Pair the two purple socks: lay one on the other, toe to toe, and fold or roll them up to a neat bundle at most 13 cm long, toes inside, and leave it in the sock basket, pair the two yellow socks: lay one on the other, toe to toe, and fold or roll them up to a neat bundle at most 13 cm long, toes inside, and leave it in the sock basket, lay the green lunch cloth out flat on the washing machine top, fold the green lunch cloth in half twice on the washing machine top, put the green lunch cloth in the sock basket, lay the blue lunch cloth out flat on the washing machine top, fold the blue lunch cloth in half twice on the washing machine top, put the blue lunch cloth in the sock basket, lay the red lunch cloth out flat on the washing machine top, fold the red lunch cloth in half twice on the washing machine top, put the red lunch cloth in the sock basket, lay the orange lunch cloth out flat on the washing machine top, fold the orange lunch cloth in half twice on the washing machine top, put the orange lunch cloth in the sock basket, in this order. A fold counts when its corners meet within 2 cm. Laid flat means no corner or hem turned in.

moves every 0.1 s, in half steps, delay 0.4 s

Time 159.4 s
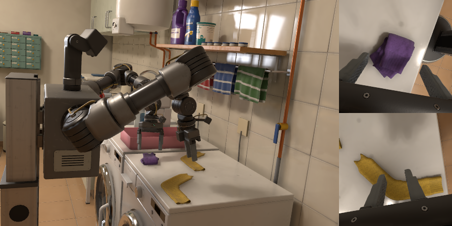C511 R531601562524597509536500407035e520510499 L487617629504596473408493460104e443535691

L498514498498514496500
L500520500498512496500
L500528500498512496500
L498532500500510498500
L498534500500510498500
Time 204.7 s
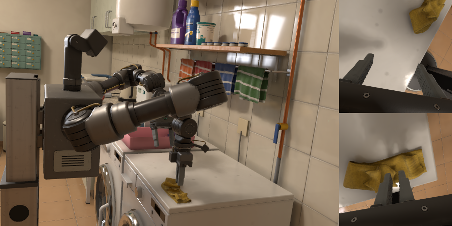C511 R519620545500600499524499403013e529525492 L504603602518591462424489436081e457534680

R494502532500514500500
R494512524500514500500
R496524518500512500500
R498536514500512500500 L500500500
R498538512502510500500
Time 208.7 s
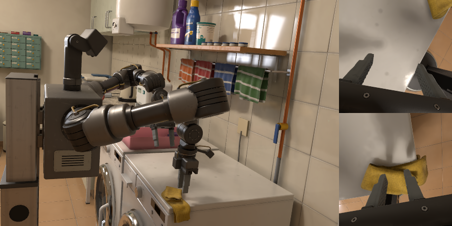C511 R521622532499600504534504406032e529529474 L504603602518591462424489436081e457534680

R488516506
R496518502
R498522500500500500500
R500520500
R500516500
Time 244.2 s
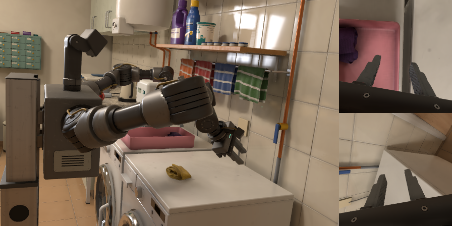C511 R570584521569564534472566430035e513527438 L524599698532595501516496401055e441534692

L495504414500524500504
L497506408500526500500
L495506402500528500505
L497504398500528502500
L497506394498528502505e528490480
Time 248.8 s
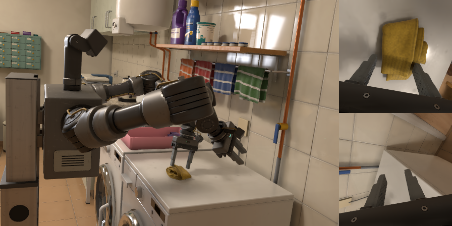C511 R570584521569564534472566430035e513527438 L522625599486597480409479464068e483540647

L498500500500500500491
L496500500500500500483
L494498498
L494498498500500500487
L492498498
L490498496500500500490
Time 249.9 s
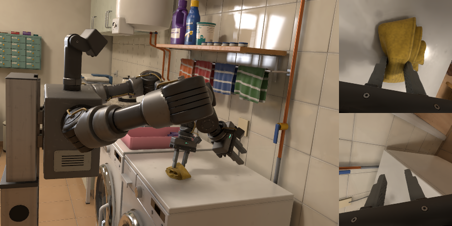C511 R570584521569564534472566430035e513527438 L520625598486597480409479464033e482540648

L488498496498500500490
L490498496498500500490
L492498498500500500494
L494498498500500500494
L496498498500500500494
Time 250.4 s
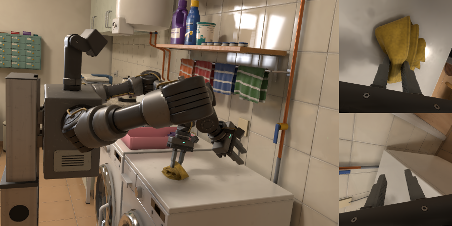C511 R570584521569564534472566430035e513527438 L517625597486597480409479464016e481539650

L498498498500500500495
hold
L500500500
hold
hold
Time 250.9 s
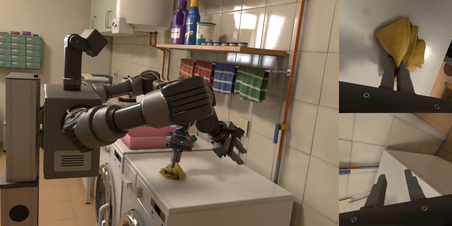C511 R570584521569564534472566430035e513527438 L515624596486597479409479464007e481539651

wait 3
L498496502
L498494504
L498492504
L498492506
L498496508500500498500
L496500510502500496500
L496502510504500492500
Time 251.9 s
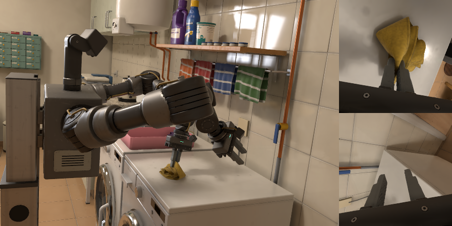C511 R570584521569564534472566430035e513527438 L515623596486597479409479464006e480539651

L496500512504500488500
L498500512504500488500
L498502512504500488500
L498502510504500490500
L498500508504500492500
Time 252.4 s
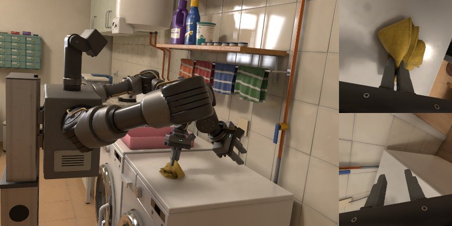C511 R570584521569564534472566430035e513527438 L515623599490598481408484464006e479538654

hold
L500500502
hold
hold
hold
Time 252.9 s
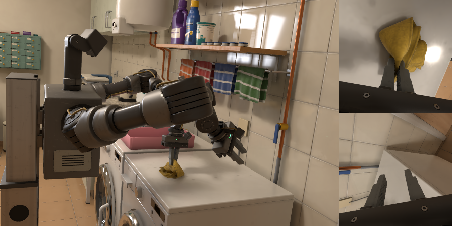C511 R570584521569564534472566430035e513527438 L514623601499599484407493464006e477537657

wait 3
L502494498
L502488496502498498500
L506480492504496496500
L508476488506494496500
L510472484506494496500
L510470484506492498500
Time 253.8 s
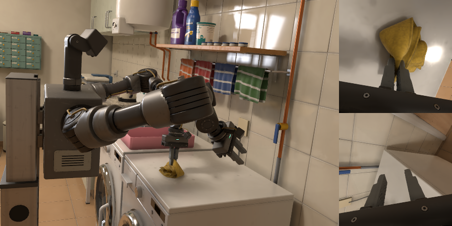C511 R570584521569564534472566430035e513527438 L514622601499599485407493463006e477536657

L512472484506492498500
L512476482506492498500
L514480478506492500500
L518484474508490502500
L522488470508488504500e514482440
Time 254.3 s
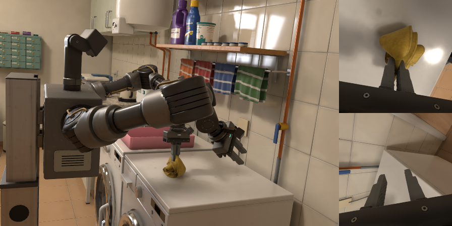C511 R570584521569564534472566430035e513527438 L517616597502599490410498457006e478531651

L526490468508488502500e511476434
L526488468506488502500e509474432
L524490470506488502500e510484438
L520494478504490502500e508494450
L514496484504494502500
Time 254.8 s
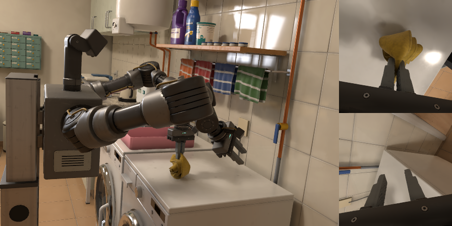C511 R570584521569564534472566430035e513527438 L521612591501600496413499450006e481528641

hold
L502498498
hold
hold
hold
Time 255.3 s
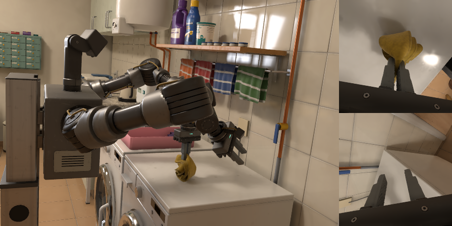C511 R570584521569564534472566431035e513527438 L526610585499600500418500443006e483524626

L500502498
L500506498498500498500
L502510498
L504514498496500498500
L504518496496502498500
L504520496496502498500
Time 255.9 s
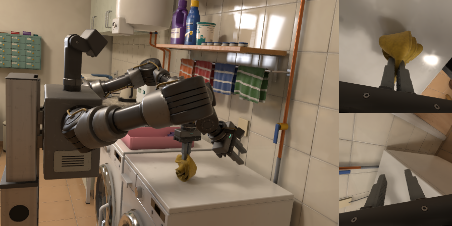C511 R570584521569564534472566430035e513527438 L526610585500600500417500444006e483525627

L506518496496502498500
L506516496496500496500
L504516494496500496500
L504516492496502498500
L506516490
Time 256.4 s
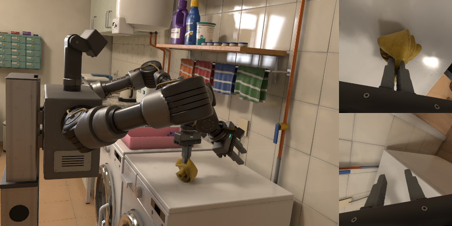C511 R570584521569564534472566430035e513527438 L527615584501600497417499445006e484528629

L508518486498502498500
L508518484496502496500
L506516486
L506514488498502498500
L506512488498504498500
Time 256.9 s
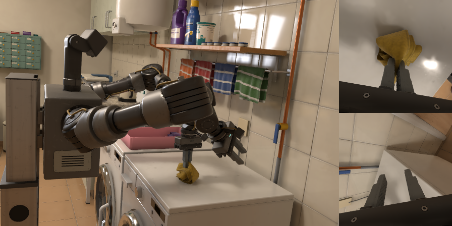C511 R570584521569564534472566430035e513527438 L529619582503600494416499446006e485531629

L504510490
L502506494
hold
hold
hold
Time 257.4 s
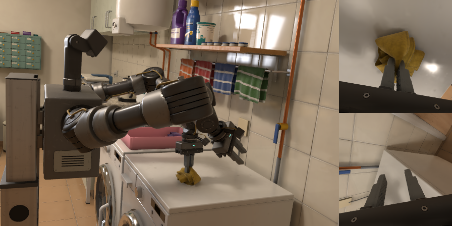C511 R570584521569564534472566430035e513527438 L531623579505600492415500448006e486534627

L500500500500500500508
hold
hold
hold
L500498500500500500514
hold
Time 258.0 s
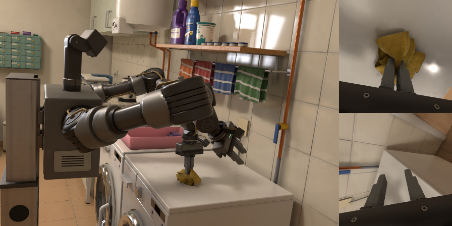C511 R570584521569564534472566430035e513527438 L531623578505600491415500448010e487535627

hold
hold
L498500502500500500514
hold
hold
hold
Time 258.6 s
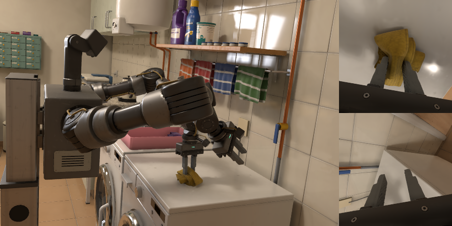C511 R570584521569564534472566430035e513527438 L531623578505600491415500448028e487535627

L500498500500500500514
hold
hold
hold
L500500500500500500514
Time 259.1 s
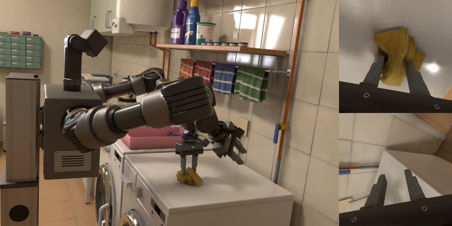C511 R570584521569564534472566430035e513527438 L531623578505600491415500448049e486534627

hold
L500498500
hold
L500498500498500500508
L498492502498500498500
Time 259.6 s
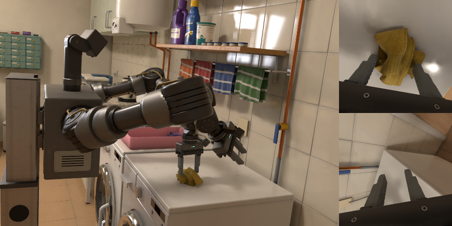C511 R570584521569564534472566430035e513527438 L531623578505600491415500448070e486534627

L496484504496500498508
L494472506494500496500
L492464506492500494508
L492456510490500494500
L490452510490500494508
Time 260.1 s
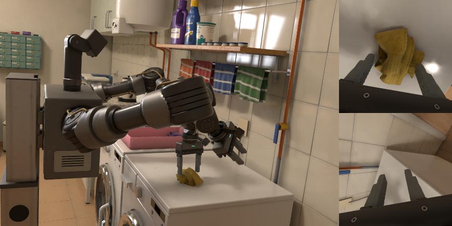C511 R570584521569564534472566430035e513527438 L531621579506599490415500448086e486533629

L490454512490500494500
L492458510490500494508
L494468508492500496500
L496478504494500498500
hold
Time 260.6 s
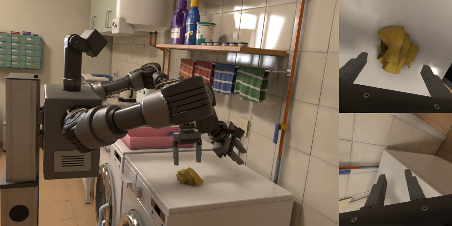C511 R570584521569564534472566430035e513527438 L528611581511598482415500448102e481528639

L498496500
hold
hold
L500500500
L502504498
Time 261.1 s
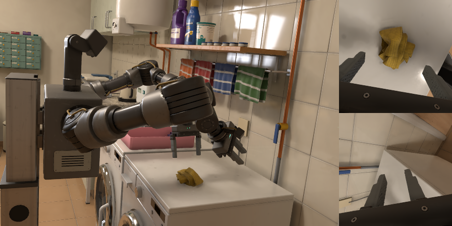C511 R570584521569564534472566431035e513527438 L528606582513597478415500448110e479526644

L504508494502502500500
L508516486504504502500
L510526480506506504500
L512534476508508504500
L514538474508510504500
L512538476506508502500
L510538484504506502500
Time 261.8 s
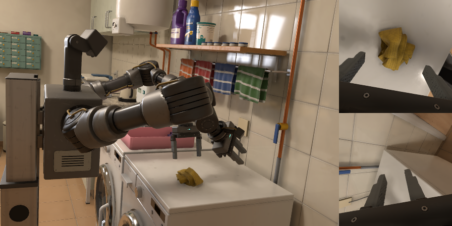C511 R570584521569564534472566430035e513527438 L529608580512597479414500450110e481528639

L506536490
L502536496
L500538500502500500500
L500538502
L500536500
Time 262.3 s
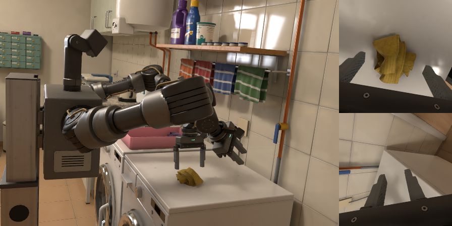C511 R570584521569564534472566431035e513527438 L532618575507598484410500455110e486533630

L498534500
L498528500
L498520500
L500512500
hold
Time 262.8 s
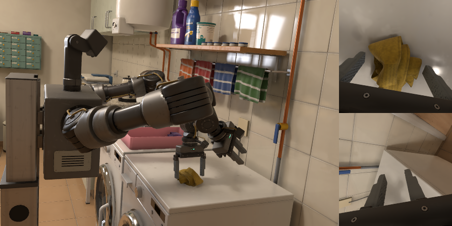C511 R570584521569564534472566430035e513527438 L532627574507599485410500456110e488539629

L500500500
hold
hold
L500500500500500500491
hold
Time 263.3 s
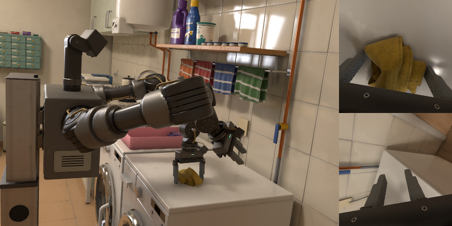C511 R570584521569564534472566430035e513527438 L532631574507599485410500456110e488541629

hold
hold
L500500500500500500491
hold
L500500500500500500491
hold
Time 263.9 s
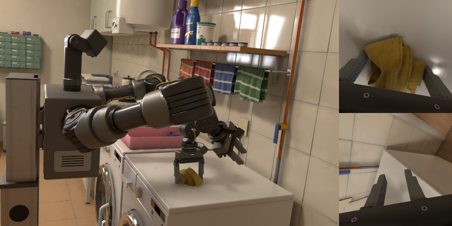C511 R570584521569564534472566430035e513527438 L532631574507599485410500456101e488541629

hold
hold
L498498500498500500490
L498498500498500500490
L500500502500500500500
hold
